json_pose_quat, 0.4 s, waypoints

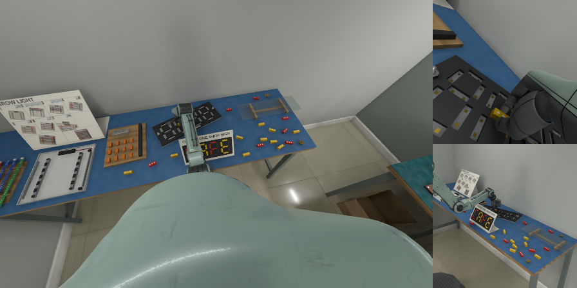R 762 52 38, 4 1 -100, 96 28 5, 0, tips 20 43 149, 22 72 150, 8 53 80, -13 50 72. Base. Camera 95 -18 799, 50 -14 -86, -26 -96 0
{"arm": {"position": [0.762, 0.052, 0.038], "rotation": [0.015, 0.602, 0.799, 0.017], "gripper": 0.000, "thumb": [0.020, 0.043, 0.149], "index": [0.022, 0.072, 0.150], "middle": [0.008, 0.053, 0.080], "ring": [-0.013, 0.050, 0.072]}, "base": [0.000, 0.000, 0.000]}

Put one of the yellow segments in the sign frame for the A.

{"arm": {"position": [0.762, 0.052, 0.035], "rotation": [0.017, 0.601, 0.799, 0.021], "gripper": 0.001, "thumb": [0.021, 0.048, 0.148], "index": [0.022, 0.067, 0.149], "middle": [0.008, 0.053, 0.081], "ring": [-0.013, 0.049, 0.073]}}
